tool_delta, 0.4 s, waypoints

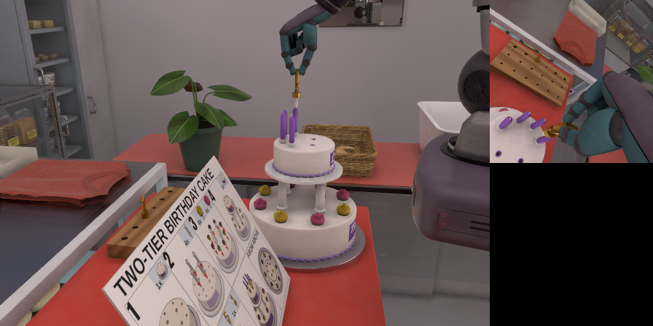R 110 136 952, 0 100 0, -96 0 29, 0, tips 15 37 124, 16 55 125, 6 45 63, -10 43 56, -22 42 51. Base. Camera 539, -1 35 94, 100 2 0

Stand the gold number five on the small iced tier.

R497459561500500500500t501511497i502490496m500499500r500499500l500500500
